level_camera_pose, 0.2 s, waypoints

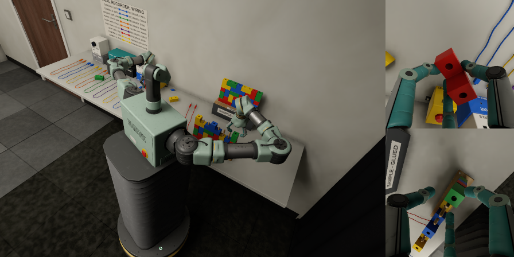R 346 843 900, 15 96 25, -49 29 -82, 59, tips 0 -38 147, 33 19 147, -33 19 147. L -251 960 1451, -5 100 -1, -94 -5 -34, 34, tips 0 30 147, 18 -15 144, -17 -15 144. Base. Camera 1069, 7 69 72, 100 -10 0
R586711475515596525451529418059t500500500i500500500m500500500 L437740613495600499406495466034t500500500i500500500m500500500 B500500500

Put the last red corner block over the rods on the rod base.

R591709473512596524458526413060t500501500 L455729596495600500400495497020t500486496i496507497m505507497 B500499500
